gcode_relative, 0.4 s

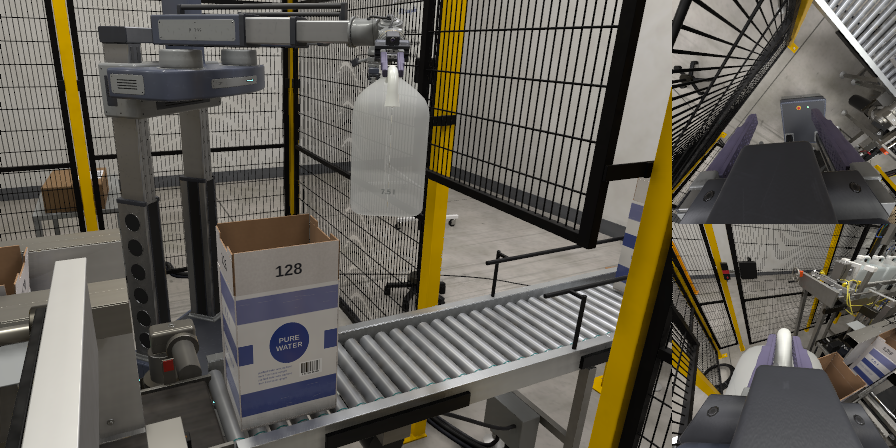R 788 -411 1379, 28 -89 -36, -95 -30 0, 23. L 581 171 1225, 0 0 -100, 0 -100 0, 80. Camera 1085 -1537 1429, -33 88 -33, 93 36 2

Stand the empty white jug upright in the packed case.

T1 G91 G1 X-50.0 Y-55.0 Z0.0 A-0.4 B0.1 C-14.8 S0.0
